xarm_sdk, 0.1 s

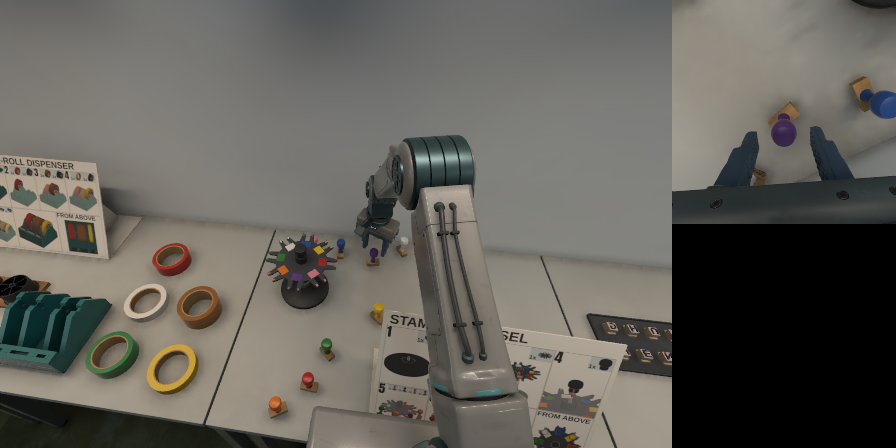R 635 120 80, 0 0 -100, 44 90 0, 50. Base. Camera 4 160 812, 70 8 -71, 12 -99 0
arm.set_servo_cartesian([634.9, 119.8, 79.6, 179.9, -0.2, 154.1])
arm.set_gripper_position(388)
base.move(0.0, 0.0, 0.0)

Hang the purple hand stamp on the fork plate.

arm.set_servo_cartesian([635.0, 120.0, 74.7, 179.9, -0.1, 154.1])
